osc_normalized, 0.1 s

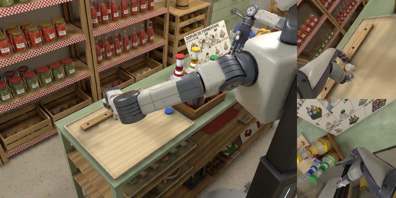R 576 -223 269, -58 75 -33, 37 -13 -92, 96, tips 15 -12 123, 21 106 124, 4 106 125, -13 107 122, -28 104 102. L 518 513 46, 0 1 -100, -99 10 0, 53, tips 15 -13 124, 23 -80 126, 7 -81 126, -10 -40 66, -21 -40 59. Base. Camera -550 753 963, 74 -30 -61, -37 -93 0

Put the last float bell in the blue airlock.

[0.000, 0.000, 0.000, 0.000, 0.000, 0.000, -1.00, 0.000, 0.000, 0.000, 0.000, 0.000, 0.000, 0.000, 0.000, 0.000, 0.000, 0.000, 0.000, 0.000, 0.000, 0.000, 0.000, 0.000, 0.000, 0.000, 0.000, 0.000, 0.02, 0.000, -0.029, 0.000, -0.001, 0.036, 0.001, 0.000, 0.042, 0.000, 0.000, 0.000, 0.000, 0.000, 0.000, 0.000, 0.000, 0.000, 0.000]
